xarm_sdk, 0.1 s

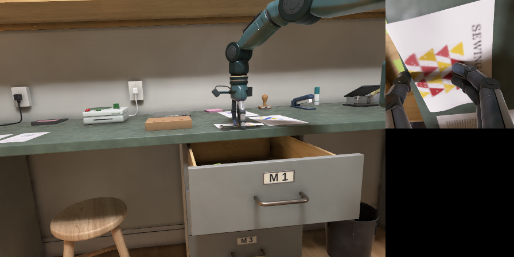R 564 313 200, 1 2 -100, 100 -4 1, 53, tips 0 -59 122, 10 10 123, -10 8 123. Camera -228 532 336, 98 -8 -18, -9 -99 -5
arm.set_servo_cartesian([563.5, 312.8, 200.4, 179.5, -1.1, 87.6])
arm.set_gripper_position(425)
arm.move_thumb(0.0, -58.5, 122.2)
arm.move_index(9.7, 9.8, 123.4)
arm.move_middle(-9.7, 7.8, 123.0)

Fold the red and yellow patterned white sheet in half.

arm.set_servo_cartesian([564.8, 312.2, 199.6, 177.8, 0.1, 83.7])
arm.set_gripper_position(408)
arm.move_thumb(0.0, -55.7, 122.3)
arm.move_index(9.7, 9.9, 123.5)
arm.move_middle(-9.7, 9.1, 123.5)
